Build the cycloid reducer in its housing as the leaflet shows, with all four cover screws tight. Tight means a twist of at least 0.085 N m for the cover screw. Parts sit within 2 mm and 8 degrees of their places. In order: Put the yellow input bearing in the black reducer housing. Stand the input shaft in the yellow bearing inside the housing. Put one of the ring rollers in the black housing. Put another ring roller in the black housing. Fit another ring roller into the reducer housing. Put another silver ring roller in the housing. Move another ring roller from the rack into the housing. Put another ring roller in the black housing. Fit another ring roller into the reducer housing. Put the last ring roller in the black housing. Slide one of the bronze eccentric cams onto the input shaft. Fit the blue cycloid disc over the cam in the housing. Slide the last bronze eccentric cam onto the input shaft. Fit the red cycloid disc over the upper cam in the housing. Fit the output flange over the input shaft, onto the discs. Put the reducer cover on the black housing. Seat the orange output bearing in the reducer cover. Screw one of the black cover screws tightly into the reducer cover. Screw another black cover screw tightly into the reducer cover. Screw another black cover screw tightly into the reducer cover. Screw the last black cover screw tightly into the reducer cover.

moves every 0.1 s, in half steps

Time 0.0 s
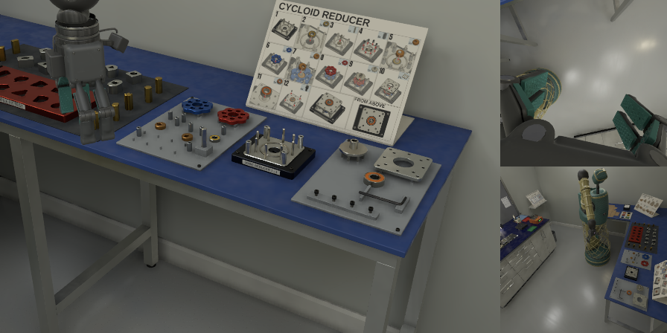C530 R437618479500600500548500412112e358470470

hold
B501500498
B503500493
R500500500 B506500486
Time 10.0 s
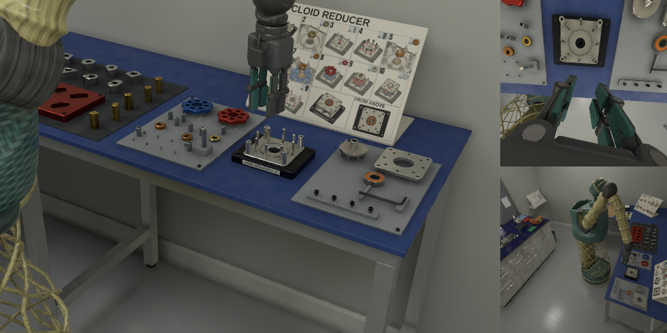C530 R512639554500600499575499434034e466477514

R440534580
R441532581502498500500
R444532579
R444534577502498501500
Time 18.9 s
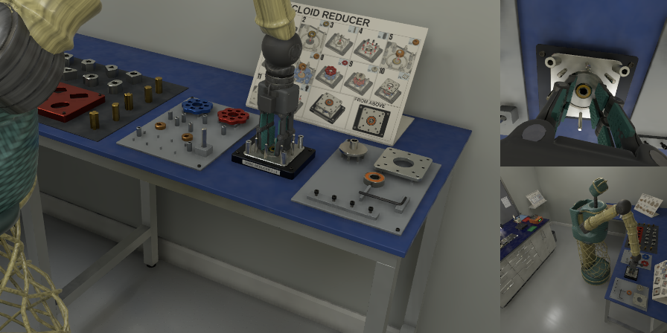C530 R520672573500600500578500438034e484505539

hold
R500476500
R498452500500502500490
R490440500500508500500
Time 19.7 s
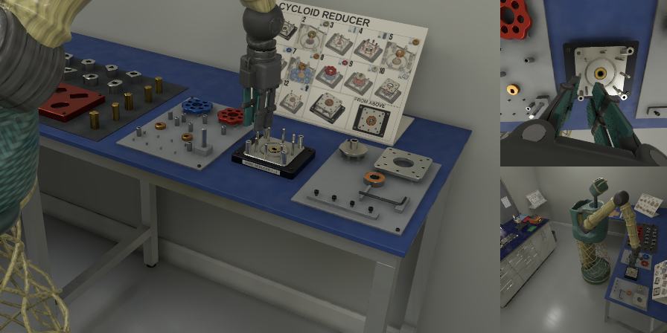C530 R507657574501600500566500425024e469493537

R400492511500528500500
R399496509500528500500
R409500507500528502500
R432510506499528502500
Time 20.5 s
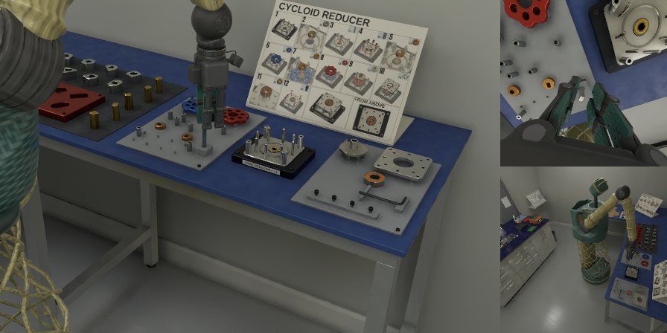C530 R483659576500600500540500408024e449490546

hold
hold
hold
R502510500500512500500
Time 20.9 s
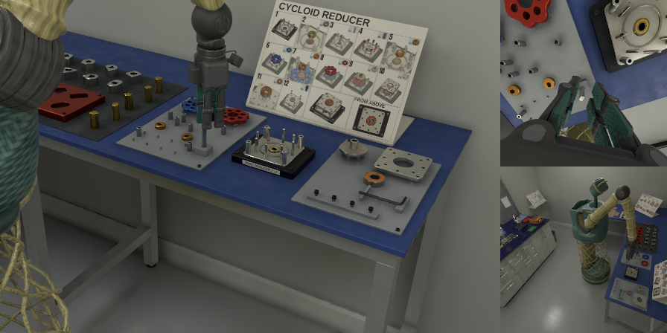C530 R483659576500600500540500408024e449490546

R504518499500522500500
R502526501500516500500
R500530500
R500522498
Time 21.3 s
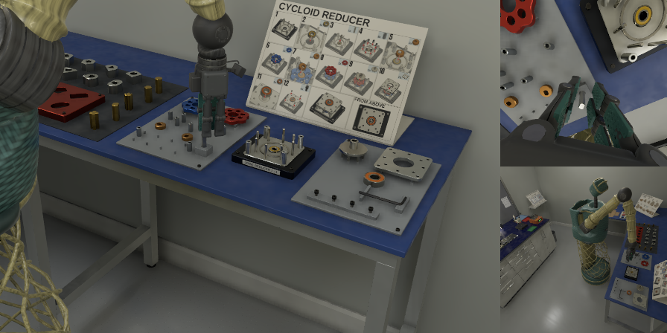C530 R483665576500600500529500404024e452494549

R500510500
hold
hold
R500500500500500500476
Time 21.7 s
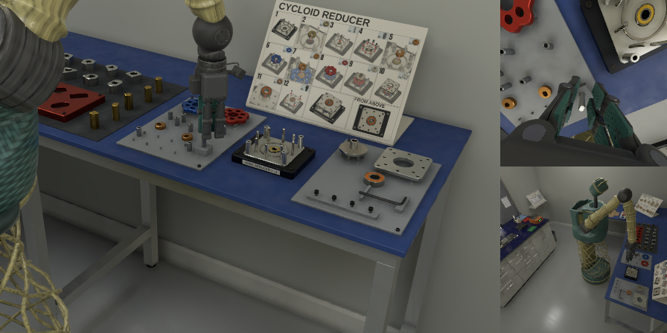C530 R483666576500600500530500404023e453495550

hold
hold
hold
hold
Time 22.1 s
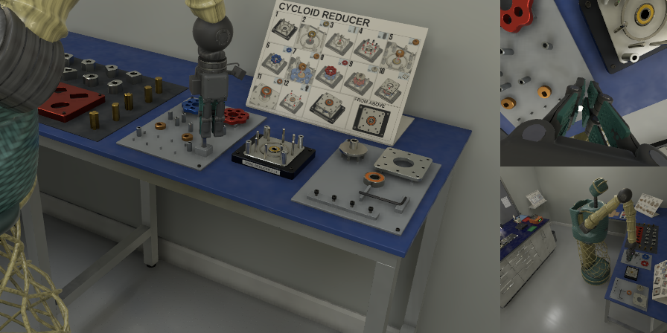C530 R483666576500600500530500404008e453495550

hold
R500478500
R498458500
R498446500
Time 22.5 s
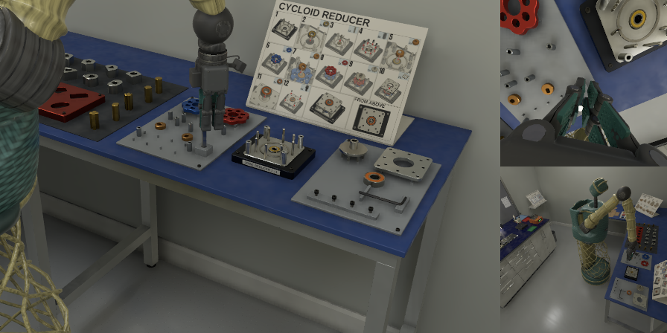C530 R483660576500600500530500404008e450492548

R498448500e478464468
R500468500e491476478
R502490500e498494492
Re501500498
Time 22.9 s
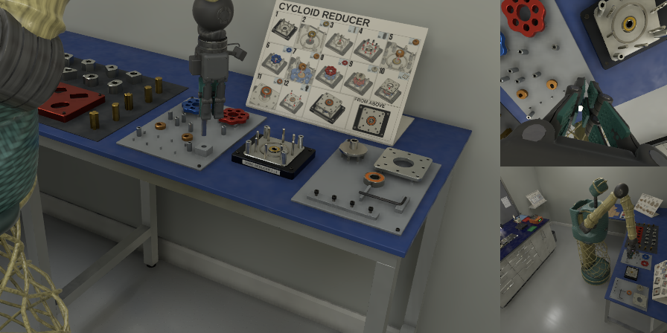C530 R484655576500600500530500404008e447487543

hold
R502498500500502498500
R524490497500512498500
R550482495500526500500
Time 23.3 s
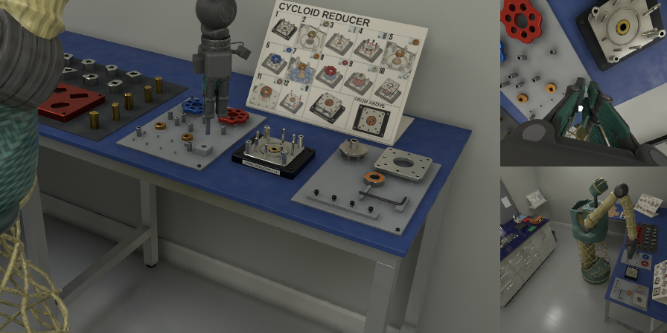C530 R487653576501600500523500403008e446487543

R578478492500540502500
R598478488500552500500
R606480488500558500500
R604486488500558498500
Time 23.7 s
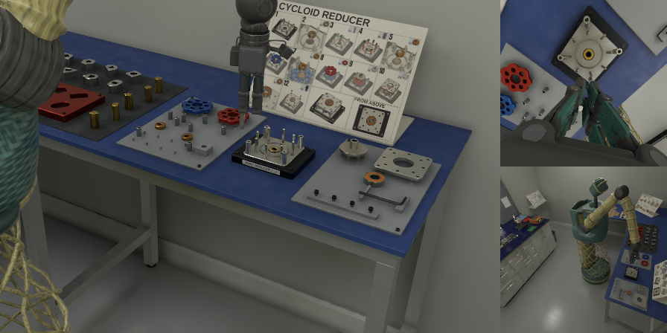C530 R509649573499600500484500401008e451489543

R596494490500554498500
R584502491500550498500
R558522493500536498500
R528542498500518498500
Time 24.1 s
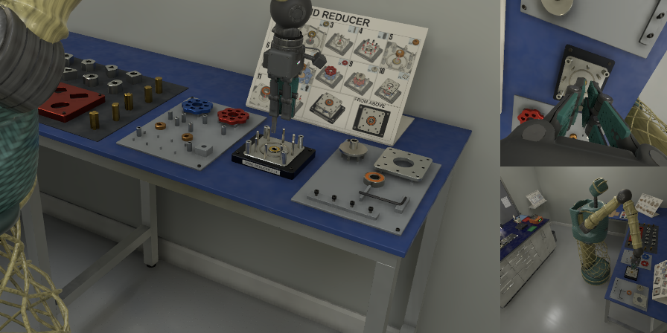C530 R524651571499600500454500411008e457495547

R508550500500506498500
R500548500
R498528500
R498508500
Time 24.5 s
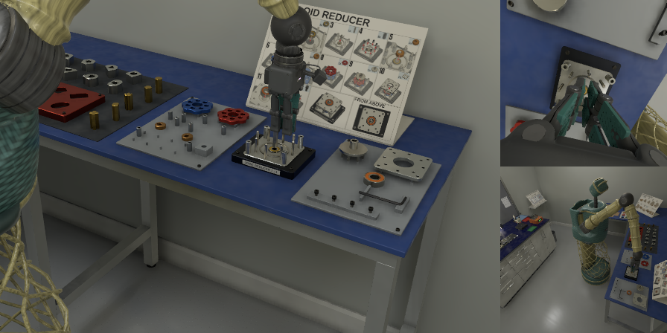C530 R525660572500600500452500412008e463501550

hold
hold
R500502498
R497506497
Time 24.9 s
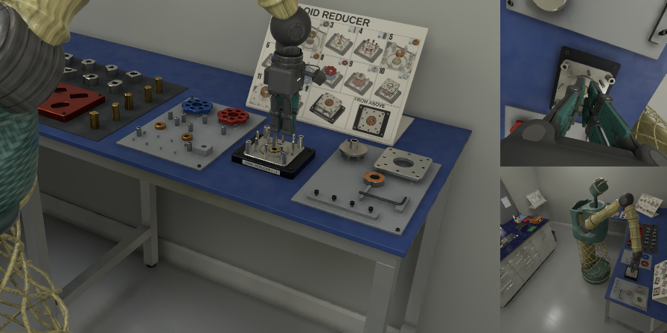C530 R525660571500600500453500412008e463501550

R498510499
R498510500
R500508500
R498504500
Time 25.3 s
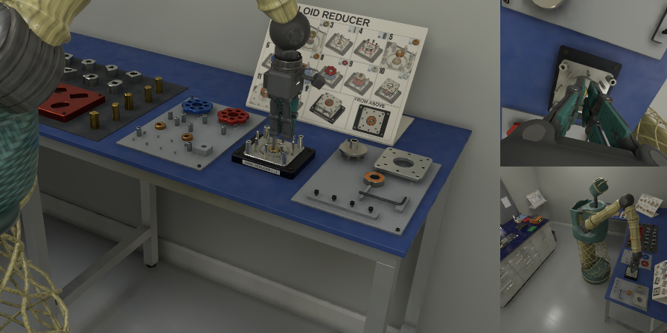C530 R525662571500600500453500412008e464502551

hold
hold
hold
R498506500
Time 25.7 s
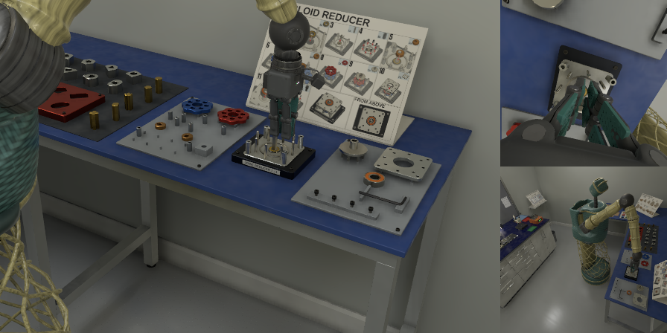C530 R525662571500600500453500412008e464502551

R498514500
R498516500
R498512500
hold
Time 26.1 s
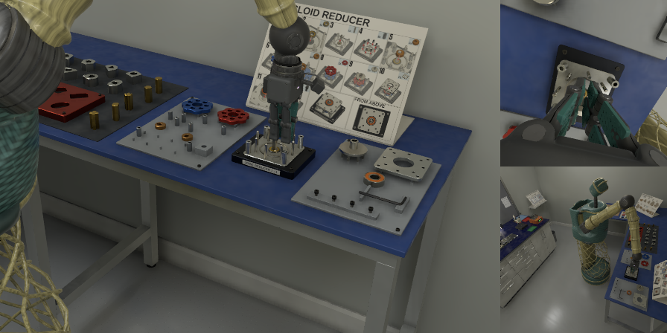C530 R525665571500600500453500412008e466504552

hold
R498502500500500500515
R498502500500500500512
hold
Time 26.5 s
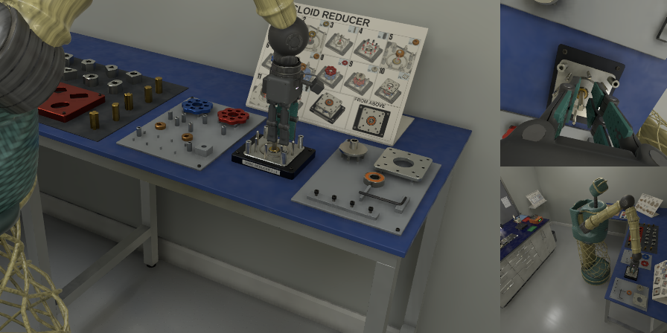C530 R524665571501600500453500412020e466504552

hold
hold
hold
hold
R500480502
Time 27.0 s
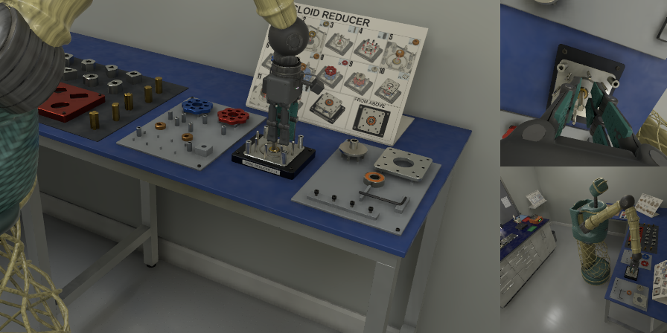C530 R524665571500600500453500412020e466504552

R499460504500500500504
R490456509
R479464515
R466480530
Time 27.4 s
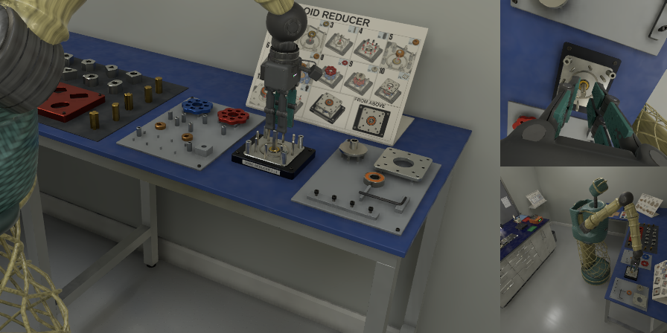C530 R523658573500600500452500412024e459499551

R453496544e478490503
R439510555e494494499
R434518560e493502506
R434524560e491510512
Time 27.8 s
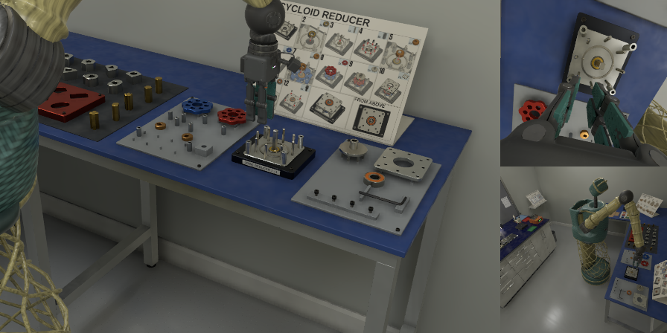C530 R510658584501600499453500412024e455499552

R435526558e495514515
R440532551e498518519
R446538541e503522520
R464538529
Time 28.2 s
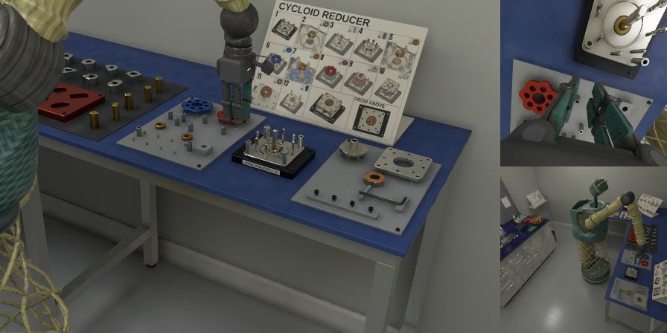C530 R497665595501600499453500412024e453503557

R478532520
R492520508
hold
hold
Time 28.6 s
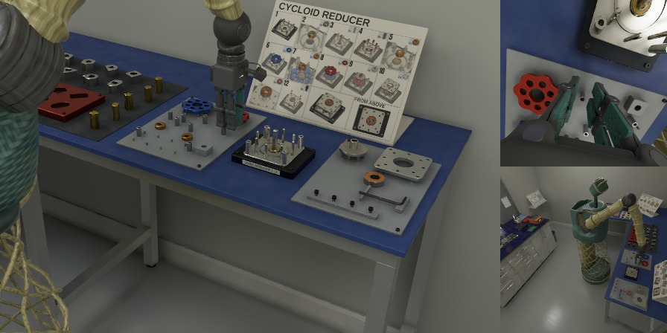C530 R494670598501600499453500412024e453506560

hold
R498508499
R498516499500498500500
R500518498
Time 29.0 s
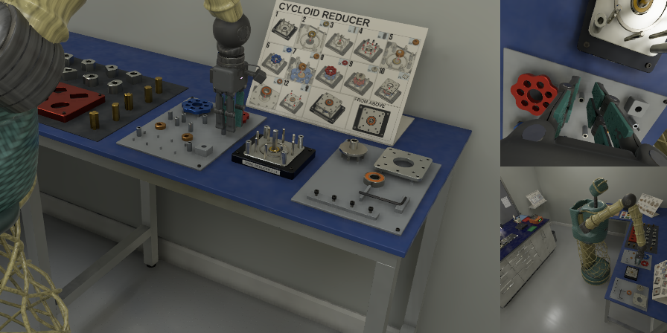C530 R494672598500600500453500412024e454507560

R500514498
R500510498
R498506500
hold
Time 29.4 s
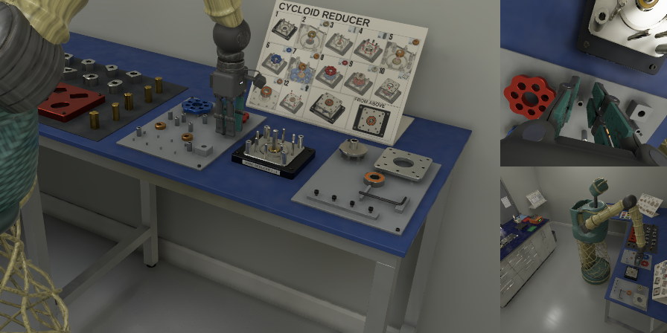C530 R494674598500600500453500412024e455509561

R500502500
R500500498500500500476
hold
hold
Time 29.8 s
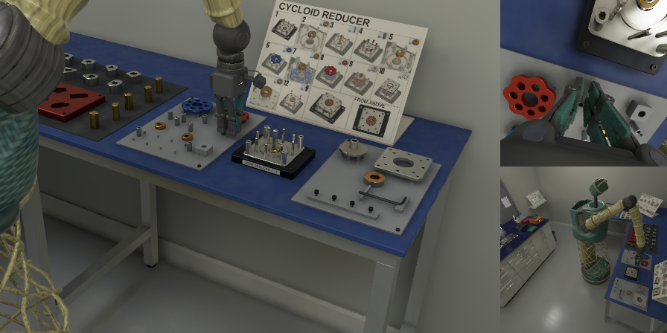C530 R494674597500600500453500412011e456509561

hold
hold
hold
R500478500
R500458502
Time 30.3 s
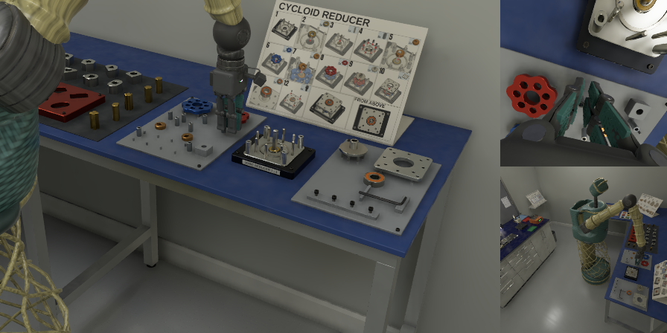C530 R494671598500600500453500412011e455507560

R499446502
R498450500
R500468502
hold
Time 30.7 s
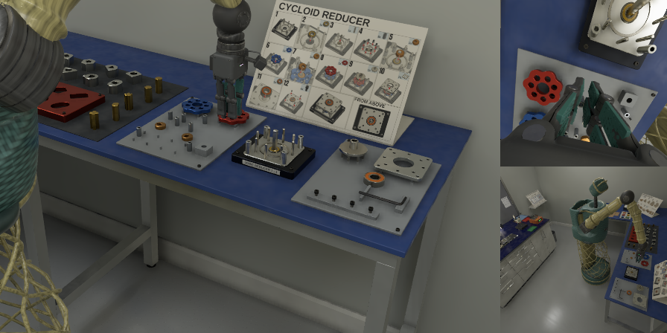C530 R494663598500600500453500412011e450501556

hold
hold
R515490484
R536480469
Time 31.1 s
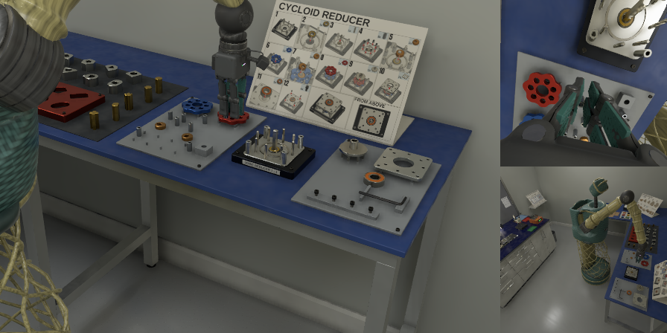C530 R496661596501600500453500412011e451500556

R554474457
R564470450
R568470447
R571474444
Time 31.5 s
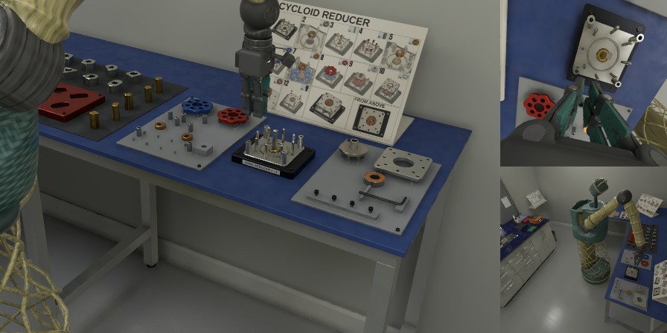C530 R510655585500600500453500412011e460496547

R573484442
R573494444500502500500
R572500446
R568502447
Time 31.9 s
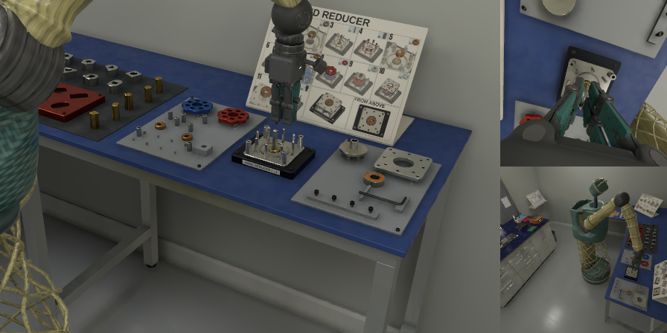C530 R525654574500600500453500412011e472495538

R554506457
R540510468
R523522482
R509530494
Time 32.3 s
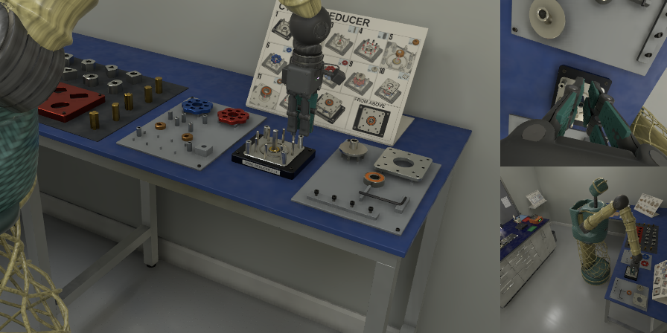C530 R534658566500600500453500412011e480497534

R502522500
R500508500
R498500499
hold
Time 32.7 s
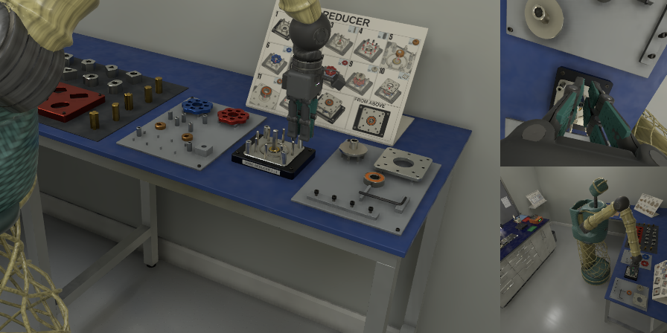C530 R535660566500600500453500412011e481499535

hold
hold
hold
R498502499
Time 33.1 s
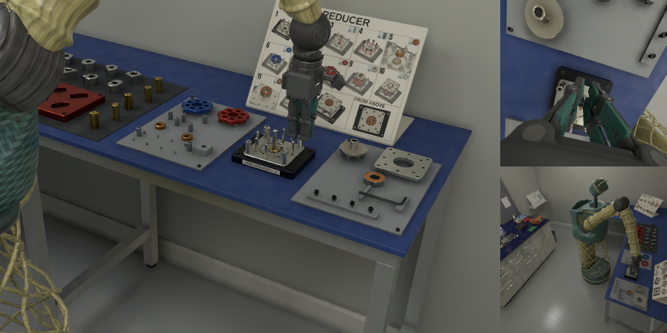C530 R535660566500600500453500412011e481499535

R498506499
R500510500
hold
hold
R499502502
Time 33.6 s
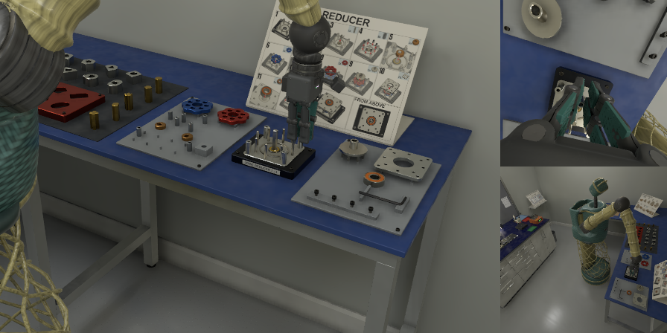C530 R534661566500600500453500412011e482500536

hold
hold
R498504500
R498506500
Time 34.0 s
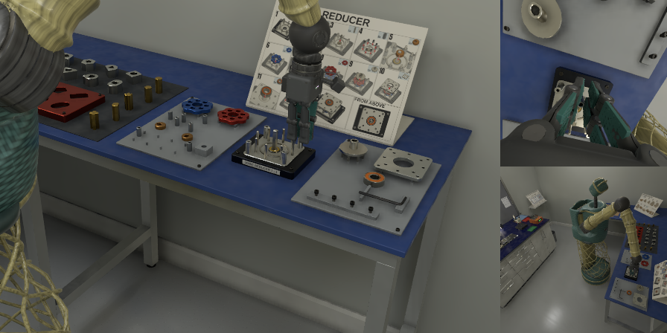C530 R534662566500600500453500412011e482500536

R500506502
hold
hold
R498512500
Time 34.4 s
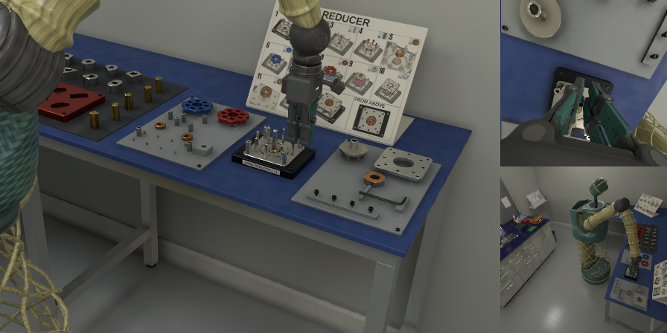C530 R535663566500600500453500412011e482501536

R498526500
R499532502
R499528502
R499518502
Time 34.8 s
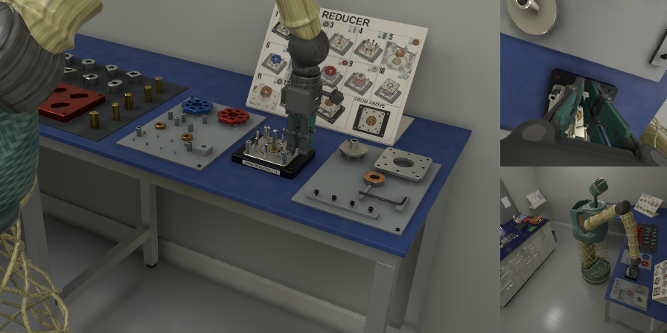C530 R534669566500600500452500412011e485505537

R499510502500500500514
R499504502500500500507
hold
hold
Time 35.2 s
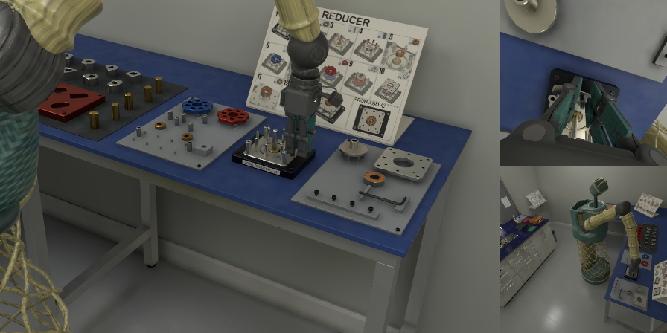C530 R534670566500600500453500412018e486506538

hold
hold
R500476500
R500452500500500500506e481468482
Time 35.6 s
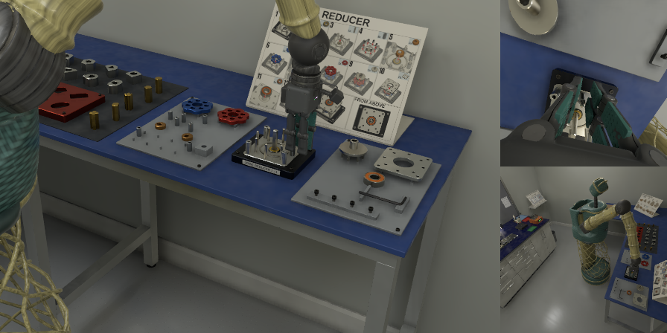C530 R535666566500600500453500412018e485504537

R496442501e475462479
R489448505e470466486
R475466516
R456486524
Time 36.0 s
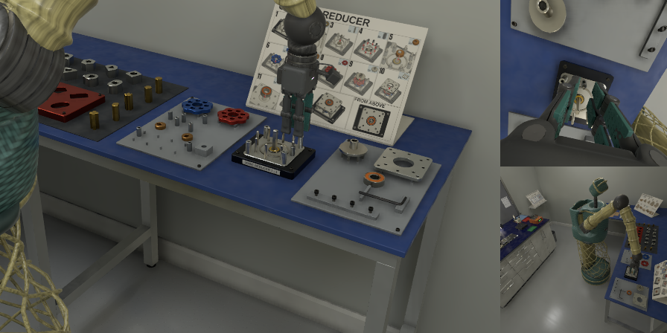C530 R530657568500600500453500412024e479497535

R436496533
R421498541
R414502545
R412508547
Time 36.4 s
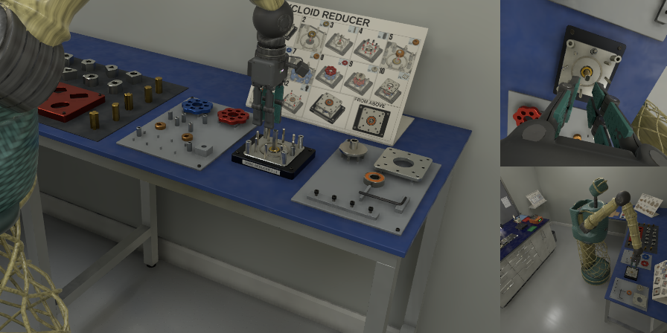C530 R513657577500600500453500412024e467495541

R412516547
R414520547
R414524547
R416524546
